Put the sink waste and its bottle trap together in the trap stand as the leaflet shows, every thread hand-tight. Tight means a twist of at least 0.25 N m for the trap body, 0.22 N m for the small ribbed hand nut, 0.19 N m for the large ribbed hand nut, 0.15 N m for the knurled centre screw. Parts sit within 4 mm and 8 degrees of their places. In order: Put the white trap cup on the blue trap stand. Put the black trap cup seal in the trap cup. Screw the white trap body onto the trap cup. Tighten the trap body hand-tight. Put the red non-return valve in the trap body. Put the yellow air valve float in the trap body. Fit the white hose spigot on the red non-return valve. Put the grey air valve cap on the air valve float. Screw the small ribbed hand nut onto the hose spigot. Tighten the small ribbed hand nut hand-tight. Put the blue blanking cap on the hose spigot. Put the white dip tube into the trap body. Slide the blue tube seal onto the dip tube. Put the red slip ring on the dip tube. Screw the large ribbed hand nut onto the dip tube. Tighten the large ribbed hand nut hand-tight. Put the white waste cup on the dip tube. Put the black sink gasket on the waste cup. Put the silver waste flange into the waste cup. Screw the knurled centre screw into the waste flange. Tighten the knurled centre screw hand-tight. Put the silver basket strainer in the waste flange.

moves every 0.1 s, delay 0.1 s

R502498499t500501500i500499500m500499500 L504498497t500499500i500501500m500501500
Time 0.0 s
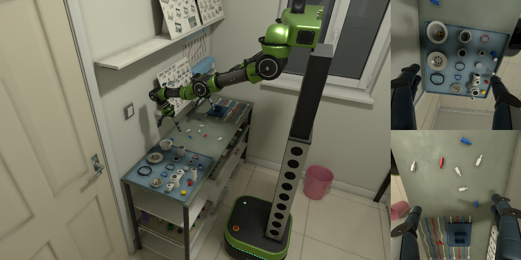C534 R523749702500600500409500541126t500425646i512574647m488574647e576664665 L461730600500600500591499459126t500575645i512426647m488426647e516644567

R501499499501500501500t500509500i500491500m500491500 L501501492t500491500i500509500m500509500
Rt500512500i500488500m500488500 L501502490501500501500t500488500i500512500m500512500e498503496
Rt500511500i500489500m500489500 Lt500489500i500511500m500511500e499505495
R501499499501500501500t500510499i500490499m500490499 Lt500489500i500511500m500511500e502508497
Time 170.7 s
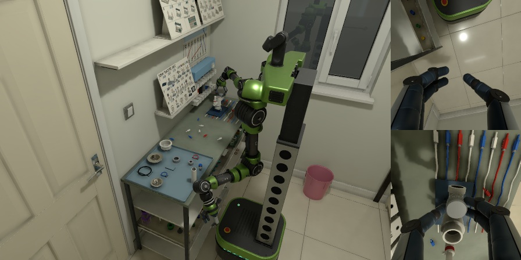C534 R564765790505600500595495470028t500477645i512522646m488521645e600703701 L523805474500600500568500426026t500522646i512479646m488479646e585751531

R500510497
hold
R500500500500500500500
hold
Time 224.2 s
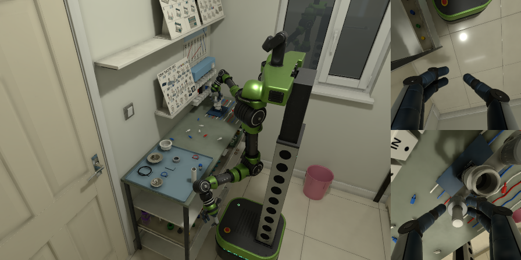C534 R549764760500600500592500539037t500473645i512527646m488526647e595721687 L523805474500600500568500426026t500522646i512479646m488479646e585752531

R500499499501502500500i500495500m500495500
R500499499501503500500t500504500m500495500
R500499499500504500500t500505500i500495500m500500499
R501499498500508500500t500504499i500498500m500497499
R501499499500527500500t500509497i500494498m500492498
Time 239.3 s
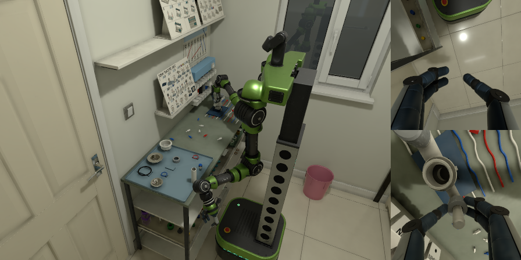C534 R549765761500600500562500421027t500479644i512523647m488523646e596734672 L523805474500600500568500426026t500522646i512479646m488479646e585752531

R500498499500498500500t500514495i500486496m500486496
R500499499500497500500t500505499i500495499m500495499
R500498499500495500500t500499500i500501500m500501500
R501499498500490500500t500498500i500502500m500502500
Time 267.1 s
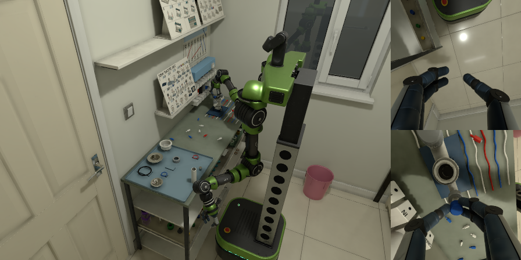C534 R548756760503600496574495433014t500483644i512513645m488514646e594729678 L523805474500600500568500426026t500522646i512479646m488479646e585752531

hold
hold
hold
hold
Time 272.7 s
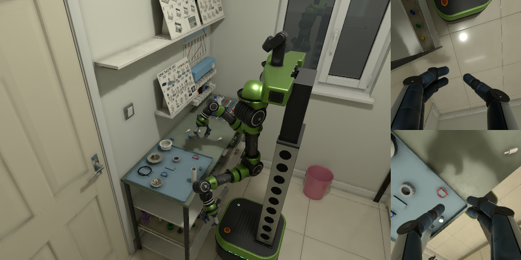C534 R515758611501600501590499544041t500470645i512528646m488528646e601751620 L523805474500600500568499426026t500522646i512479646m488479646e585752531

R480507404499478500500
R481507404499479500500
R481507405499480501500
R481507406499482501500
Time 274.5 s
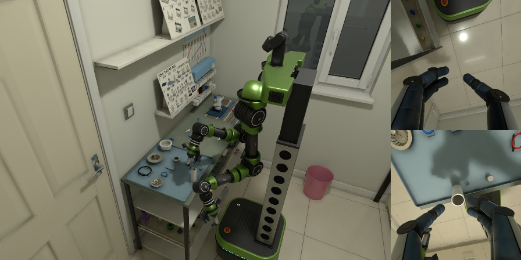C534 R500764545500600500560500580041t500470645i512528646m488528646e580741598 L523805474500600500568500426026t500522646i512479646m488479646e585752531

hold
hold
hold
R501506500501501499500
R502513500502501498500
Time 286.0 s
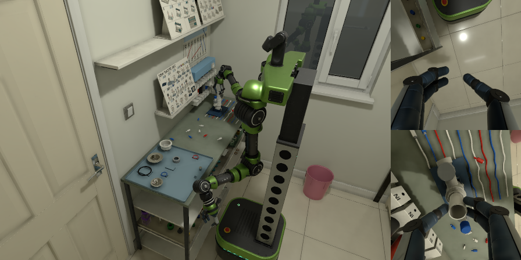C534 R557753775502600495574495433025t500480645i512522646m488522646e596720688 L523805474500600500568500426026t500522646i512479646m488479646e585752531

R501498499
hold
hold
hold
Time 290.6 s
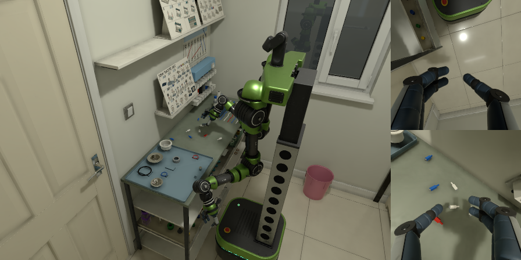C534 R519766673435568535494450586048t500467645i512532646m488532646e618753622 L523805474500600500568500426026t500522646i512479646m488479646e585752531

R472509426529454494500
R472509425529454494500
R471507425530454494500
R471506424530455495500
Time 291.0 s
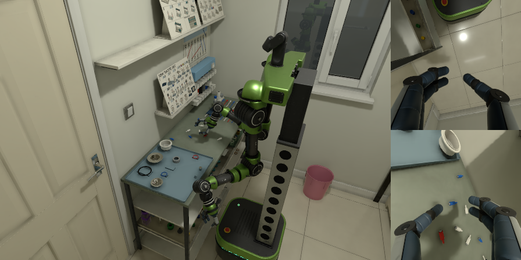C534 R509769649425563521454428552048t500467645i512532646m488532646e619753621 L523805474500600500568500426026t500522646i512479646m488479646e585752531

R470505424530455496500
R469505423531456497500
R468504422531455497500
R468504421531455497500
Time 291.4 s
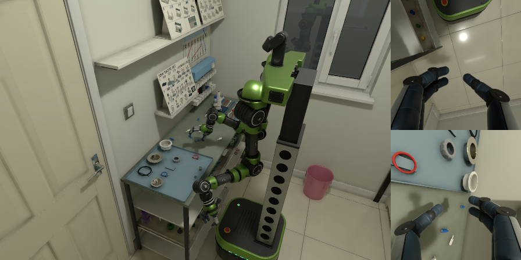C534 R499771625423563504437423499048t500467645i512532646m488532646e612753621 L523805474500600500568500426026t500522646i512479646m488479646e585752531

R468504420531455495500
R468504420532455494500
R468503420532455492500
R468503421531455489500
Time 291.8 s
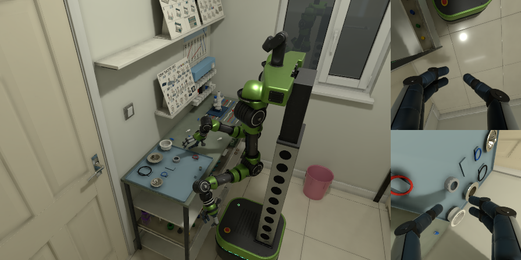C534 R489773600428568489447436445048t500467645i512532646m488532646e599751615 L523805474500600500568499426026t500522646i512479646m488479646e585752531

R470502429528459481500
R474501440525465473500
R480499457522474466500
R486498470518482463500
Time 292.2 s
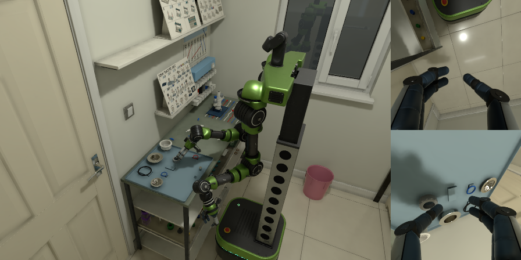C534 R480775579444581484470462412048t500467645i512532646m488532646e580742603 L523805474500600500568500426026t500522646i512479646m488479646e585752531

R491497481516487463500
R494497486512491468500
R497496491509493475500
R500497495506496484500
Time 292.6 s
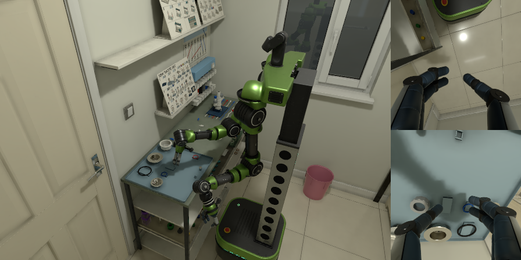C534 R475775569486599496482493402048t500467645i512532646m488532646e558723591 L523805474500600500568500426026t500522646i512479646m488479646e585752531

hold
hold
hold
hold
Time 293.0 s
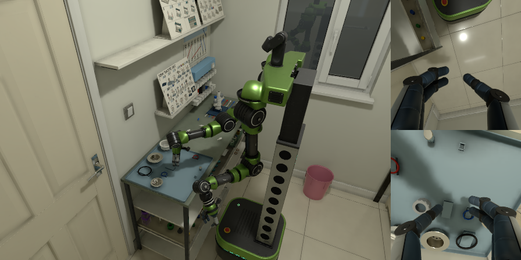C534 R475775567500600501485501401048t500467645i512532646m488532646e550712587 L523805474500600500568500426026t500522646i512479646m488479646e585751531

hold
B500502500
B500510500
B500521500
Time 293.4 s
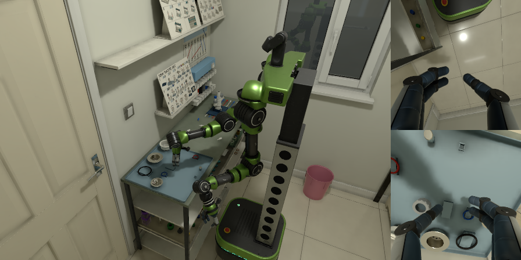C534 R475775567500600500485500401048t500467645i512532646m488532646e550712587 L523805473500600500568500426026t500522646i512479646m488479646e585751531

B500534500
B500544500
B500550500
B500553500
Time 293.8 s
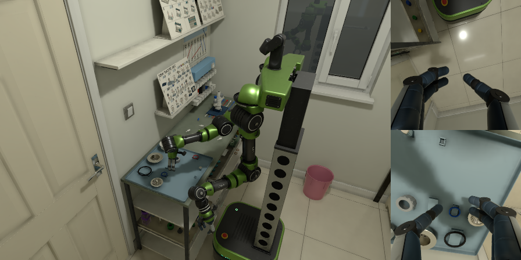C534 R468775553500600500485500401048t500467645i512532646m488532646e544712575 L516805460500600499568500426026t500522646i512479646m488479646e579752519

B500553500
B500549500
B500541501
B500531501
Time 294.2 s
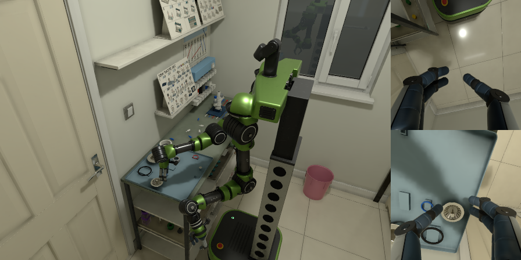C534 R457775533500600501485501401048t500467645i512532646m488532646e534712555 L506806439500600500568500426026t500522646i512479646m488479646e569751499

B500520500
hold
hold
R503499503499500501500 B500500500
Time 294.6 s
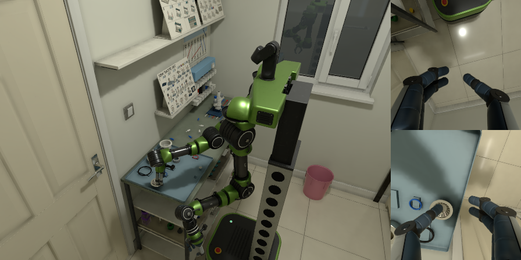C534 R454775527500600501485501401048t500467645i512532646m488532646e530713547 L503806433500600500568500427026t500522646i512479646m488479646e565751491

R502500505498501506500
R501503508496502513500
R502507520493504521500
R504509536492506526500
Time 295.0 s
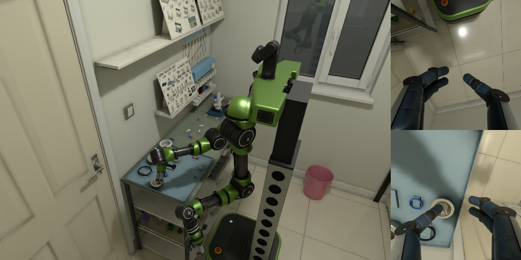C534 R454776528493600498484497401048t500467645i512532646m488532646e532717548 L502806433500600500568500427026t500522646i512479646m488479646e565752491

R504513556493509521500
R502516569497512511500
R498518572501513495500
R496517566504512482500
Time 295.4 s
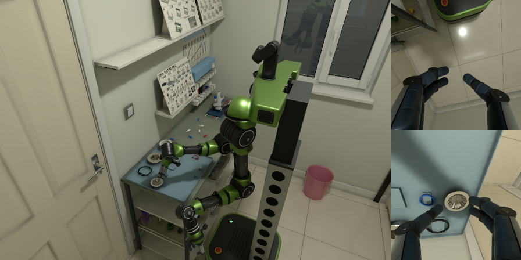C534 R454780545473596494476487404048t500467645i512532646m488532646e546733559 L503805433500600500568500427026t500522646i512479646m488479646e565751491

R496513553504510476500
R498509539503507477500
R500504524502505484500
hold
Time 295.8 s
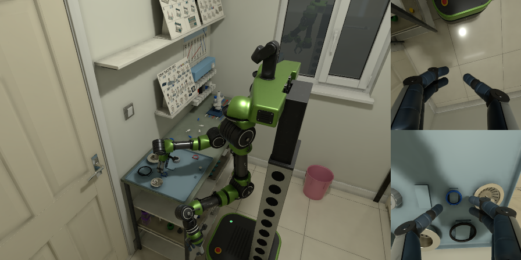C534 R453785561495600499464497407048t500467645i512532646m488532646e535726565 L502806433500600500568500427026t500522646i512479646m488479646e565752491

hold
hold
hold
R501499500
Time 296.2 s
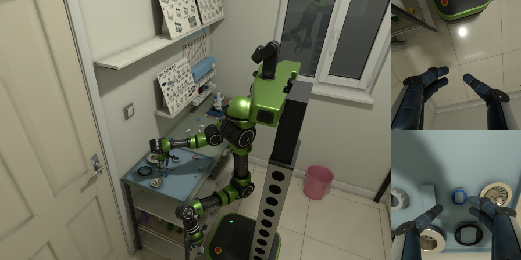C534 R453785563500600500463500407048t500467645i512532646m488532646e531722565 L503805433500600500568500427026t500522646i512479646m488479646e565751491

hold
hold
R502499501
R503499502
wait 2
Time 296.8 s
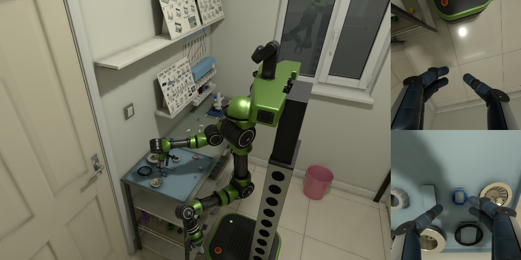C534 R453785564500600500463500407048t500467645i512532646m488532646e531722565 L503805433500600500568500427026t500522646i512479646m488479646e565752491

hold
hold
R500506498499500501500
R499513497497500501500
R499521496
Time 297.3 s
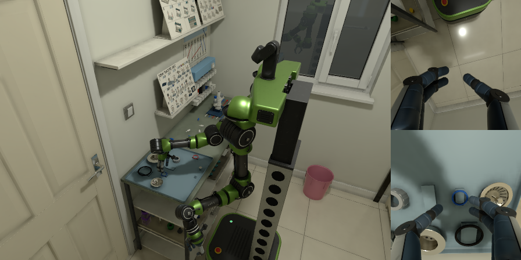C534 R453786563500600499463499407048t500467645i512532646m488532646e532723565 L503805433500600500568500427026t500522646i512479646m488479646e565752491

R500525498
R501525499
R501522500
R502515500
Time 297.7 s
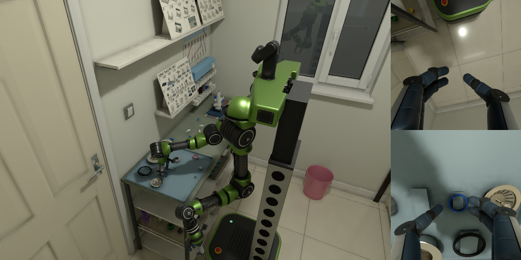C534 R453793563499600497463497407048t500467645i512532646m488532646e530721565 L503805433500600500568500427026t500522646i512479646m488479646e565752491

hold
hold
hold
hold
Rt500504500i500495500m500495500
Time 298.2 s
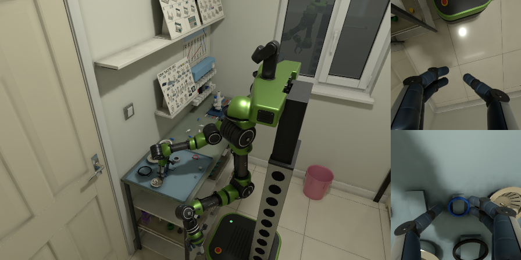C534 R453796563499600497463497407048t500467645i512532646m488532646e529720565 L503805433500600500568500427026t500522646i512479646m488479646e565751491

hold
hold
R501501500t500504500i500495500m500496500
Rt500505500i500495500m500496500
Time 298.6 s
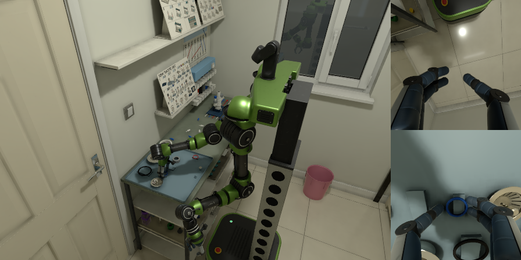C534 R453796563499600498462498407042t500468645i512527646m488527646e529720565 L503805433500600500568500427026t500522646i512479646m488479646e565752491

Rt500500501m500496500
Ri500501500m500496500
R501501500499499501500i500501500m500496500
R501501500m500496500
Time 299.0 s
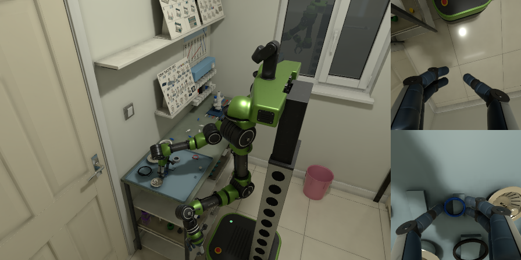C534 R453796563499600498462498407039t500468646i512525647m488523646e529720565 L503805433500600500568500427026t500522646i512479646m488479646e565752491

Rm500496500
Rt500504499i500498500m500499500
Rt500507498i500495499m500497499
Rt500508498m500496499
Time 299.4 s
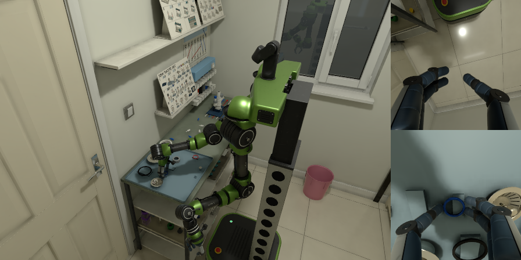C534 R453796563499600498463497407038t500468646i512525647m488522647e530720565 L503805433500600500568500427026t500522646i512479646m488479646e565752491

Rt500507499i500495499m500495499
Rm500494498
hold
Rt500506499
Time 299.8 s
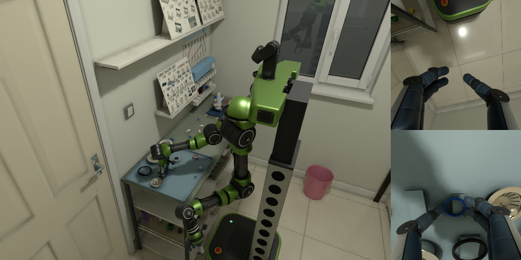C534 R453796562499600497463497407035t500471645i512523646m488521647e530721565 L503805433500600500568500427026t500522646i512479646m488479646e565752491

hold
hold
R502494501499500507500
R503487502498501515500
R508481508497505524500t500504499i500497499m500495499
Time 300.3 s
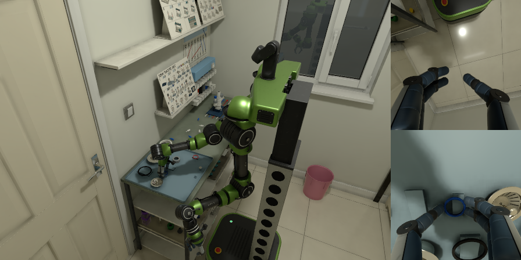C534 R453796562497600497463496407034t500471645i512523646m488521646e531722565 L503805433500600500568500427026t500522646i512479646m488479646e565752491

R512479514495510531500t500505499
R518478524493516535500i500497499m500494498
R525476538490525537500
R531473553487533536500
